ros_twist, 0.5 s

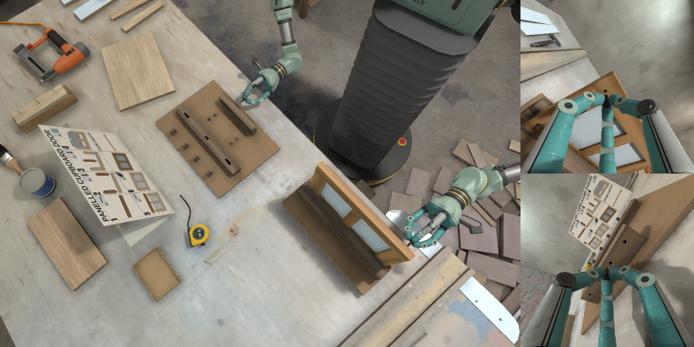R 464 -426 60, 97 -24 -9, -8 2 -100, 7, tips 0 -13 146, 10 6 145, -10 5 146. L 661 293 268, 97 -26 -1, 1 0 100, 8, tips 0 11 146, 12 -7 146, -10 -5 146. Base. Camera 983 67 1157, -25 -23 -94, -58 81 -4

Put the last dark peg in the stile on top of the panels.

right_twist: {linear: {x: 0.021, y: 0.161, z: 0.095}, angular: {x: -0.01, y: -0.04, z: -0.02}}
right_gripper: {position: 0.000}
right_thumb: {thumb_x: 0.000, thumb_y: 0.000, thumb_z: 0.000}
right_index: {index_x: 0.000, index_y: 0.000, index_z: 0.000}
right_middle: {middle_x: 0.000, middle_y: 0.000, middle_z: 0.000}
left_twist: {linear: {x: 0.000, y: 0.000, z: 0.000}, angular: {x: 0.00, y: 0.00, z: 0.00}}
left_gripper: {position: 0.000}
left_thumb: {thumb_x: 0.000, thumb_y: 0.000, thumb_z: 0.000}
left_index: {index_x: 0.000, index_y: 0.000, index_z: 0.000}
left_middle: {middle_x: 0.000, middle_y: 0.000, middle_z: 0.000}
cmd_vel: {linear: {x: 0.000, y: 0.000}, angular: {z: 0.000}}
